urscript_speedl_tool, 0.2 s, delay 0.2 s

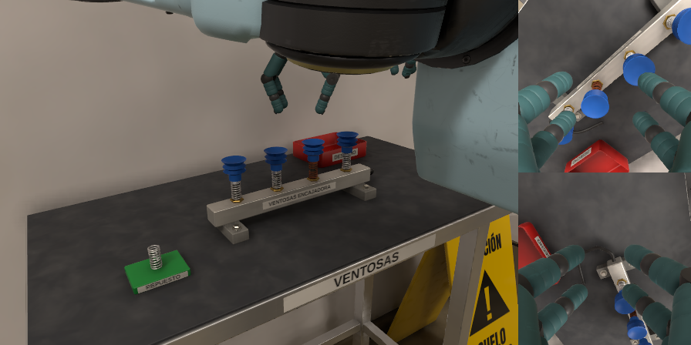R 286 99 777, 0 100 0, 15 0 -99, 30, tips 19 -23 131, 19 23 131, -19 23 131, -19 -23 131. L 61 126 627, -1 100 -1, -97 -1 25, 50, tips 19 33 131, 19 -33 131, -19 -33 131, -19 33 131. Base. Camera 333, -2 36 93, 100 5 0

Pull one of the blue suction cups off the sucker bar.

speedl(in_tool([0.000, 0.000, 0.000, 0.00, 0.00, 0.00]), a=5) # right
rq_move(186) # right
set_thumb([0.000, 0.000, 0.000]) # right
set_index([0.000, 0.000, 0.000]) # right
set_middle([0.000, 0.000, 0.000]) # right
set_ring([0.000, 0.000, 0.000]) # right
speedl(in_tool([-0.116, 0.000, 0.017, 0.02, 0.04, 1.82]), a=5) # left
rq_move(141) # left
set_thumb([0.000, 0.000, 0.000]) # left
set_index([0.000, 0.000, 0.000]) # left
set_middle([0.000, 0.000, 0.000]) # left
set_ring([0.000, 0.000, 0.000]) # left
set_base([0.000, 0.000, 0.00])
